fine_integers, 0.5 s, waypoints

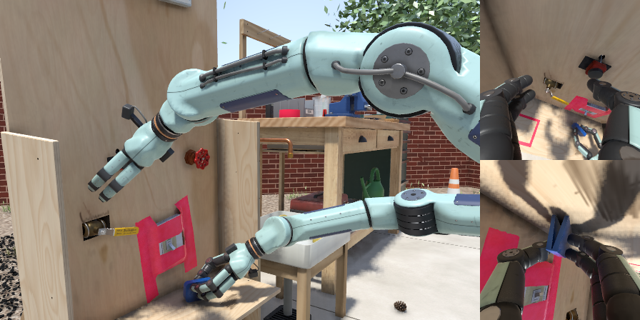R 979 -52 44, 68 47 -56, -69 68 -27, 18, tips 0 -19 175, 15 22 178, -15 20 177. L 973 218 386, 84 -2 -55, 26 -87 42, 100, tips 0 62 177, 15 -60 178, -15 -60 178. Camera 299 706 477, 58 -81 -7, -81 -58 1
97858,-5220,4400,-9784,19400,1517,1795,0,-1938,17541,1517,2196,17779,-1517,2017,17743,97276,21772,38581,24787,6386,13306,9978,0,6218,17654,1517,-6010,17836,-1517,-6010,17836

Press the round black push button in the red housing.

97840,-5231,4360,-9783,19399,1513,323,0,-1086,17259,1517,1220,17480,-1517,1256,17521,97776,21820,38638,24764,6387,13340,10033,0,6216,17651,1517,-6049,17834,-1517,-6049,17834
